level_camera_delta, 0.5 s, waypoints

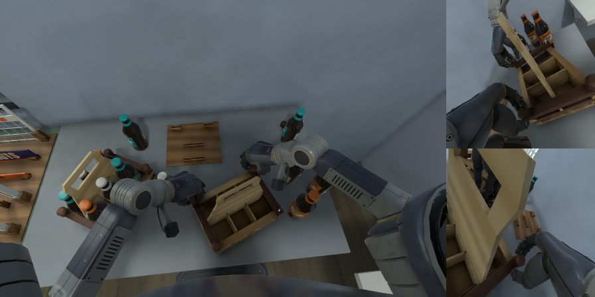R 103 664 302, 0 100 0, -85 0 53, 32, tips 15 23 124, 24 69 125, 7 71 125, -10 42 57, -22 41 51. L -94 662 200, 0 100 0, -79 0 -61, 19, tips 15 -28 125, 24 -63 126, 6 -63 125, -10 -43 56, -22 -42 51. Base. Head -6 60. Camera 773, 0 87 50, 100 0 0

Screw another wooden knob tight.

R499501499500480499507t500497500i499504500m499502500r500499508l501498508 L499499500500500500485t501489497i499510496m500505498r500501500l501501501 B500500500 E500500
